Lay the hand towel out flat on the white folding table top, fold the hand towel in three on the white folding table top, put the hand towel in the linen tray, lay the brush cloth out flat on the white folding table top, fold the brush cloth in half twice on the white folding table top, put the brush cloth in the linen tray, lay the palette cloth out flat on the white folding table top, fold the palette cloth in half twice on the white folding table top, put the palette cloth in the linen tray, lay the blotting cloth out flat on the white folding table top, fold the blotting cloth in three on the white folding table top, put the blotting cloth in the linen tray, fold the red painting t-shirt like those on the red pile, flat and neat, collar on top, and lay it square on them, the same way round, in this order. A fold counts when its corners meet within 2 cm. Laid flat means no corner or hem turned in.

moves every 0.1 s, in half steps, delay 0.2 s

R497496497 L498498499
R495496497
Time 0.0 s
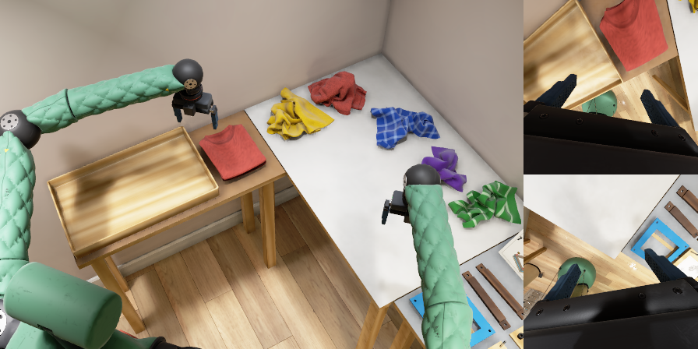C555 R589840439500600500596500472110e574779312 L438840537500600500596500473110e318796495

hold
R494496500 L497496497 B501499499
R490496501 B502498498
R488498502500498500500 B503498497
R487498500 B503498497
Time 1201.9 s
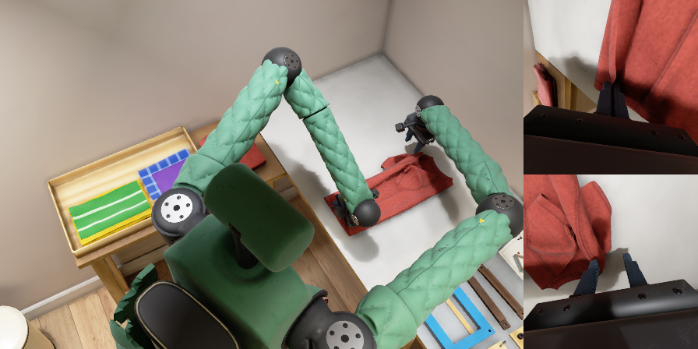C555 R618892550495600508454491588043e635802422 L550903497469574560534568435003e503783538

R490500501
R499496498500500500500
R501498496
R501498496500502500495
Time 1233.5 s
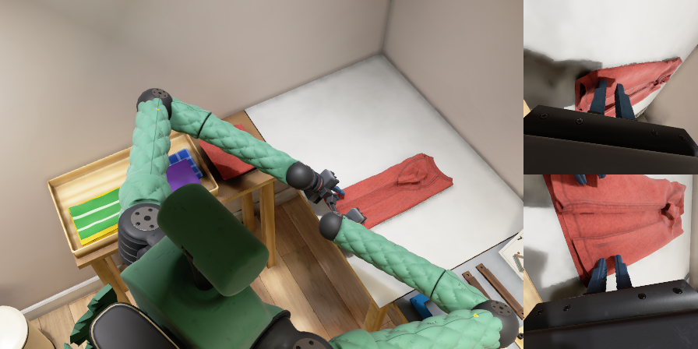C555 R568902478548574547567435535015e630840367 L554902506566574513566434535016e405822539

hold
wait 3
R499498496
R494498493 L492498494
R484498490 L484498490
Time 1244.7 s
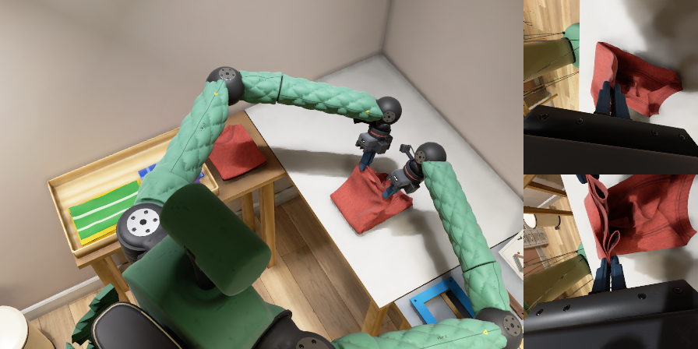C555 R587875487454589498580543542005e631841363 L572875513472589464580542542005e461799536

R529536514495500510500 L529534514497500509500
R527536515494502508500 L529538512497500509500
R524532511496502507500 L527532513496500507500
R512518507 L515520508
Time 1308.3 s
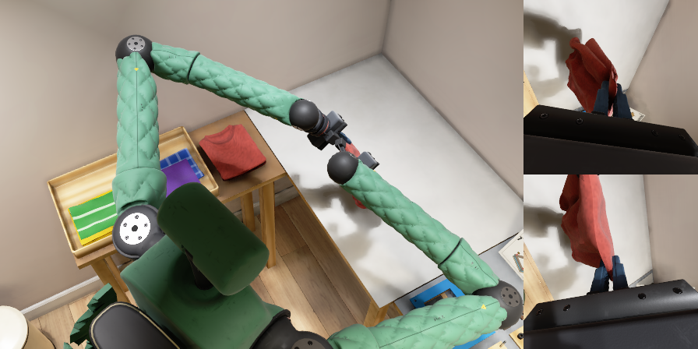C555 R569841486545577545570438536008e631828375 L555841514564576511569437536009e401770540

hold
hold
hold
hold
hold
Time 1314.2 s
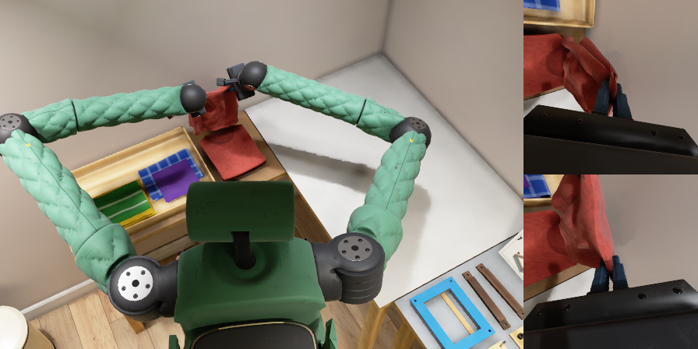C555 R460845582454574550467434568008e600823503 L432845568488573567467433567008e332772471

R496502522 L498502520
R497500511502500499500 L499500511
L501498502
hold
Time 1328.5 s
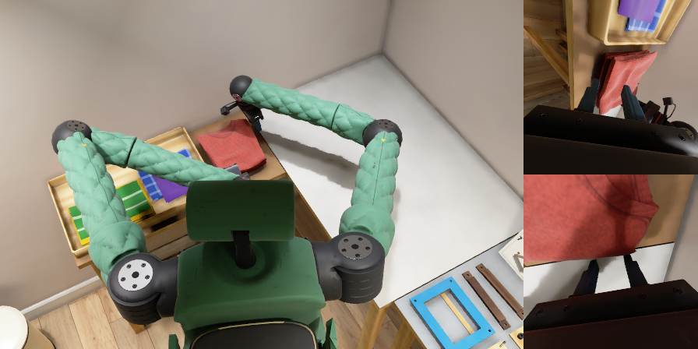C555 R481894579515599508450501587044e581831508 L463884516481567572467427560038e357803491

R491500492
R491500492
R489500493
R489500493
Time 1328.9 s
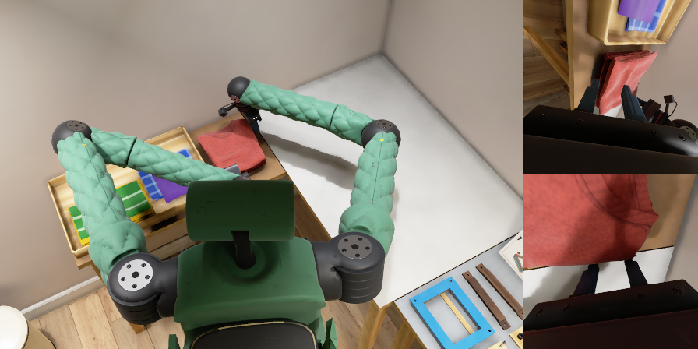C555 R479895578515599508450501587044e580831508 L463884516481567572467427560038e357803491

R489502493
R491500492
R489498493
R487498491
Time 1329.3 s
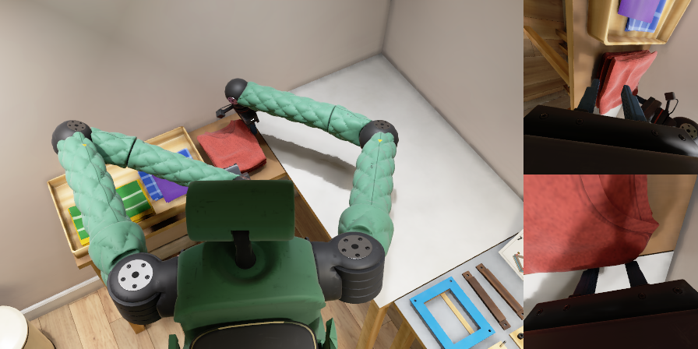C555 R477896577516598508450501587043e578832508 L463884516481567572467427560038e357803491

R487498491
R489500493
R504498499
hold
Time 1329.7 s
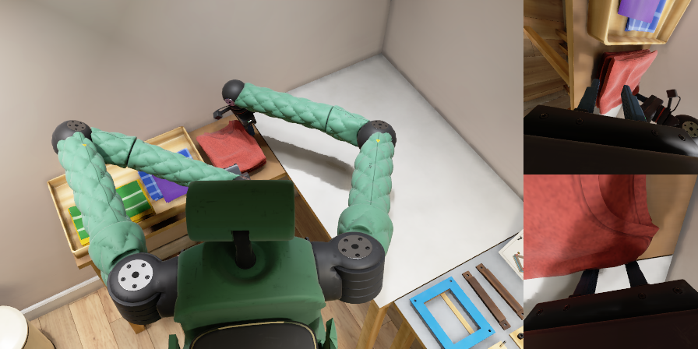C555 R474896575516598508450501587043e577832509 L463884516481567572467427560038e357803491

hold
hold
hold
hold
R505496503
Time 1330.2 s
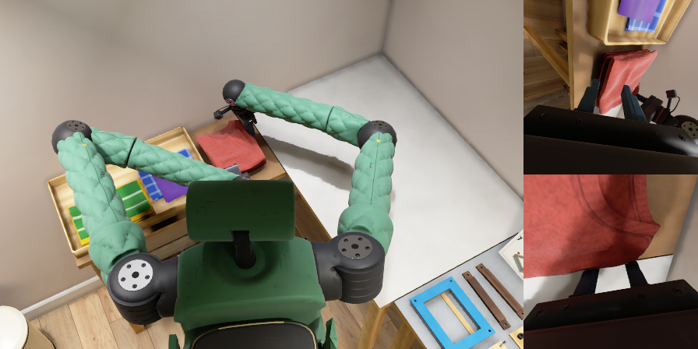C555 R475896576515599508450501587043e577833509 L463884516481567572467427560038e357803491

R510496505
R514496504500498500500
R516494504
R521488506
R523484506
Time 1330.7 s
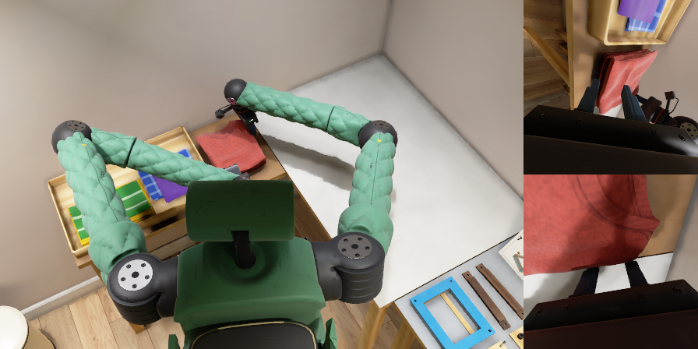C555 R477896577515599508449501586044e578832508 L463884516482567572467427560038e357803491

R527480506
R528476504501500502500
R529468500499500504500
R532462495496500507500
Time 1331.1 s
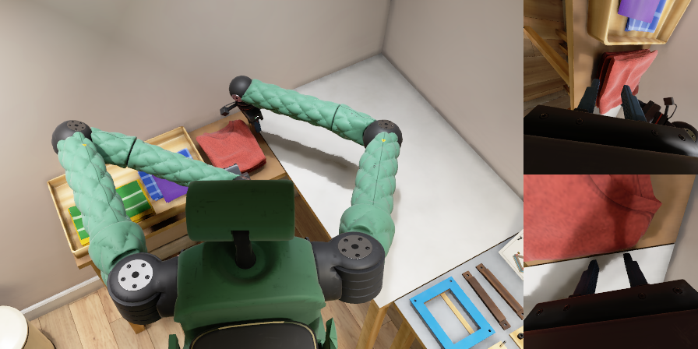C555 R481893578515599508449501586044e581831508 L463884516482567572467427560038e357803491

R536460493494500508500
R537458491494500508500
R542456487495504510500
R543458483495506510500
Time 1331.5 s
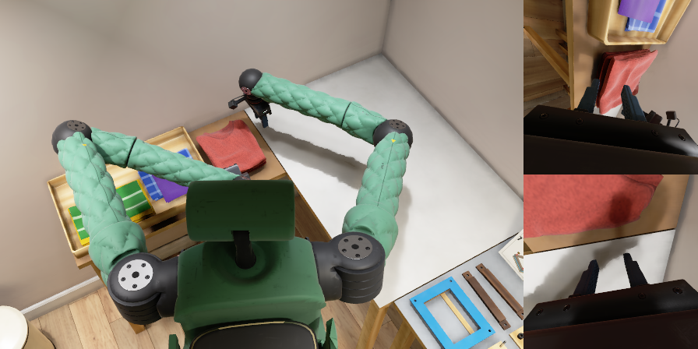C555 R488886578511599506449501586044e589829506 L463884516481567572467427560038e357803491

R544460480495506512500
R544462479495506512500e541492483
R527474486496504507500
R508488493
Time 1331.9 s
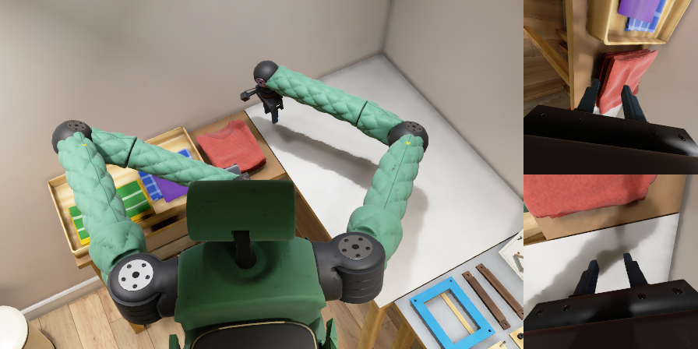C555 R497878575503600502452500588044e600827502 L463884516481567572467427560038e357803491

hold
hold
R511482482500504500513 L506478486491498497515
R527466465500508500526 L514458471481496493531
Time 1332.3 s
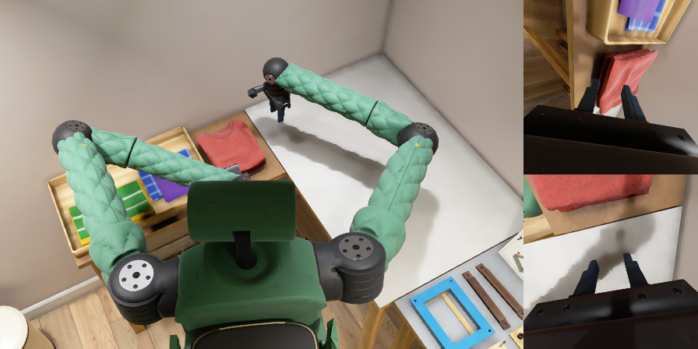C555 R501875574500600500453500588044e605826500 L463884516481567572467427560038e357803491

R535456456500510500500 L521448465477496492500
R535460456500510500526 L521448465475496493523
R531462457500510500500 L517446468471498494500
R528464460499510498511 L514448471470502497510e495468497
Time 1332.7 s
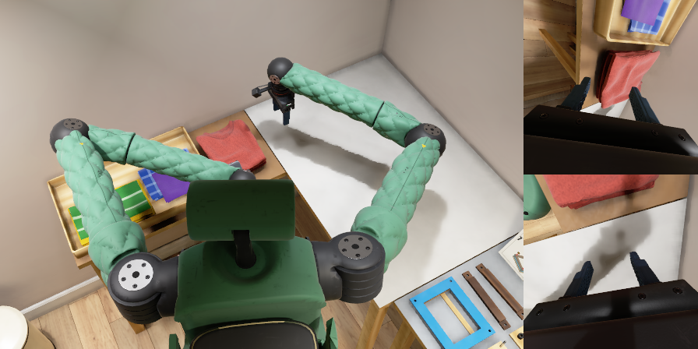C555 R506870568500600500458500591070e611824497 L466878512483575564464435566069e356801491

R528464462499510498500 L514444471470504497500
R528464460498508501510 L516442470470504497510
R530464460498508501500 L516442470468504497500
R526466461500508500500 L515446473470506498500
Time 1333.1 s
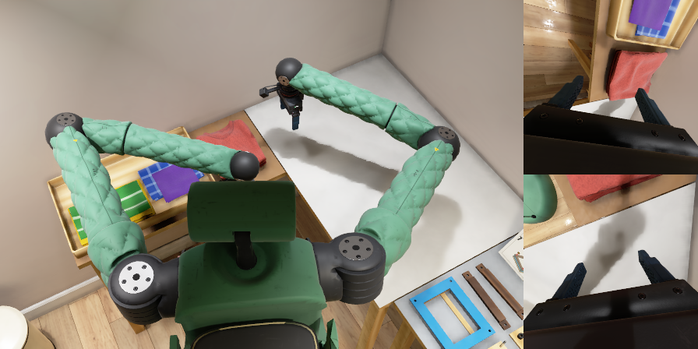C555 R512863560500600501464500593090e619822492 L469867505486587547462452579090e355794490

R515476475500506500500 L509464481481504499500
hold
R498498499 L498498499
R498498499
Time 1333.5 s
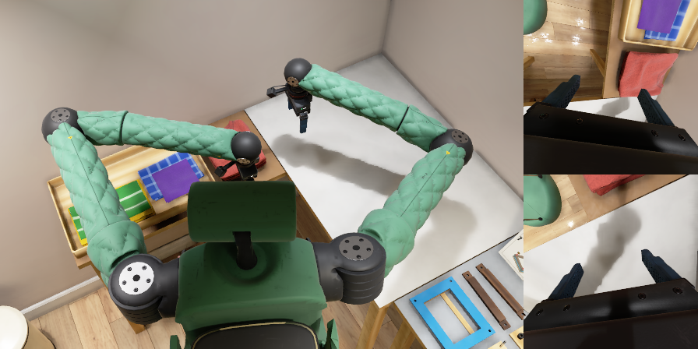C555 R518857553500600501469499595100e625820488 L473856500488595529464468588100e355789490

hold
hold
R501496496
R501496496 L501498496
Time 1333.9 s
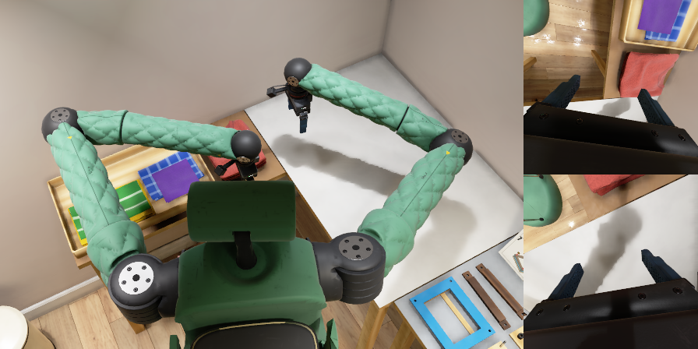C555 R518857553500600500470500595100e625820488 L472857501488595529464469588100e355789490

hold
R499496498
hold
hold
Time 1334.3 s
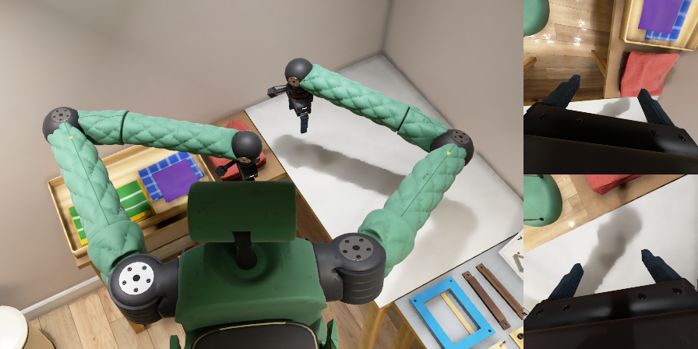C555 R518857552500600500470500595100e626820488 L473857500488595529464469588100e355789490

hold
hold
hold
hold
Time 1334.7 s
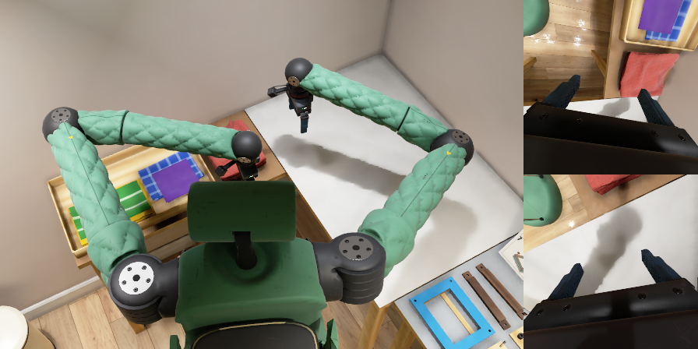C555 R518857553500600500470500595100e626820488 L473857500488595529464469588100e355789490

hold
hold
hold
hold
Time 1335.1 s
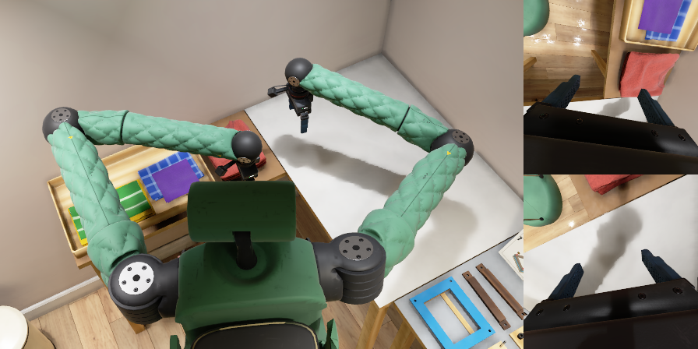C555 R518857553500600500470500595100e626820488 L473857500488595529464469588100e355789490

done
